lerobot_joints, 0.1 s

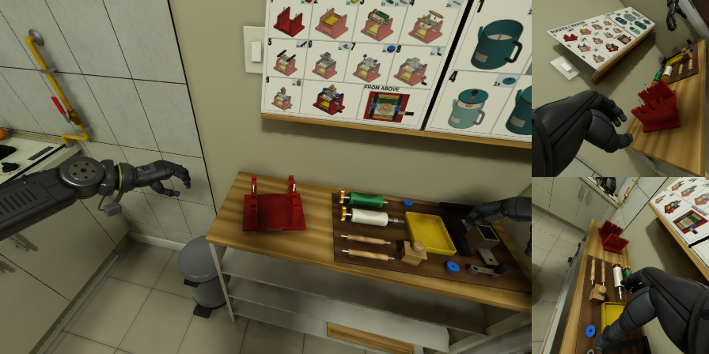R joints -44 71 57 100 106 -78 -49, 372 -494 214, 0 0 -100, 73 68 0, 81, tips 13 -10 103, 18 89 104, 3 90 105, -11 90 102, -24 88 86. L joints 75 62 -85 95 133 -30 -59, 568 183 200, 24 -39 -89, -45 77 -46, 20, tips 12 -23 104, 18 -56 105, 3 -55 105, -10 -56 102, -23 -58 92. Torso joints 739. Base. Head -4 42. Camera 136 -6 617, 74 -5 -67, -6 -100 0
{"right_j1.pos": -44.5, "right_j2.pos": 70.6, "right_j3.pos": 57.1, "right_j4.pos": 100.0, "right_j5.pos": 106.0, "right_j6.pos": -77.9, "right_j7.pos": -49.1, "right_grip.pos": 100, "right_thumb_x.pos": 12.6, "right_thumb_y.pos": -10.4, "right_thumb_z.pos": 103.3, "right_index_x.pos": 17.7, "right_index_y.pos": 89.1, "right_index_z.pos": 104.2, "right_middle_x.pos": 3.3, "right_middle_y.pos": 89.5, "right_middle_z.pos": 105.2, "right_ring_x.pos": -10.5, "right_ring_y.pos": 90.0, "right_ring_z.pos": 102.2, "right_little_x.pos": -23.7, "right_little_y.pos": 87.9, "right_little_z.pos": 85.7, "left_j1.pos": 74.6, "left_j2.pos": 61.8, "left_j3.pos": -84.9, "left_j4.pos": 94.9, "left_j5.pos": 133.0, "left_j6.pos": -30.5, "left_j7.pos": -58.9, "left_grip.pos": 25, "left_thumb_x.pos": 12.2, "left_thumb_y.pos": -23.0, "left_thumb_z.pos": 104.1, "left_index_x.pos": 17.7, "left_index_y.pos": -55.5, "left_index_z.pos": 105.4, "left_middle_x.pos": 3.4, "left_middle_y.pos": -55.2, "left_middle_z.pos": 104.8, "left_ring_x.pos": -10.5, "left_ring_y.pos": -56.4, "left_ring_z.pos": 102.2, "left_little_x.pos": -23.0, "left_little_y.pos": -57.8, "left_little_z.pos": 91.9, "t1.pos": 739.4, "forward.pos": 0.0, "left.pos": 0.0, "turn_left.pos": 0.0, "pan.pos": -3.7, "tilt.pos": 41.9}

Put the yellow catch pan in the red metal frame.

{"right_j1.pos": -44.4, "right_j2.pos": 71.0, "right_j3.pos": 56.7, "right_j4.pos": 99.6, "right_j5.pos": 106.2, "right_j6.pos": -77.6, "right_j7.pos": -49.2, "right_grip.pos": 100, "right_thumb_x.pos": 12.5, "right_thumb_y.pos": -10.3, "right_thumb_z.pos": 103.3, "right_index_x.pos": 17.8, "right_index_y.pos": 89.0, "right_index_z.pos": 104.3, "right_middle_x.pos": 3.3, "right_middle_y.pos": 89.5, "right_middle_z.pos": 105.3, "right_ring_x.pos": -10.6, "right_ring_y.pos": 89.9, "right_ring_z.pos": 102.2, "right_little_x.pos": -23.7, "right_little_y.pos": 87.8, "right_little_z.pos": 85.8, "left_j1.pos": 74.6, "left_j2.pos": 61.5, "left_j3.pos": -84.9, "left_j4.pos": 94.4, "left_j5.pos": 133.0, "left_j6.pos": -30.6, "left_j7.pos": -59.0, "left_grip.pos": 25, "left_thumb_x.pos": 12.3, "left_thumb_y.pos": -22.7, "left_thumb_z.pos": 104.2, "left_index_x.pos": 17.7, "left_index_y.pos": -55.7, "left_index_z.pos": 105.4, "left_middle_x.pos": 3.4, "left_middle_y.pos": -55.4, "left_middle_z.pos": 104.9, "left_ring_x.pos": -10.5, "left_ring_y.pos": -57.1, "left_ring_z.pos": 102.3, "left_little_x.pos": -23.0, "left_little_y.pos": -58.5, "left_little_z.pos": 91.6, "t1.pos": 739.4, "forward.pos": 3.9, "left.pos": -1.4, "turn_left.pos": 0.0, "pan.pos": -3.7, "tilt.pos": 41.9}
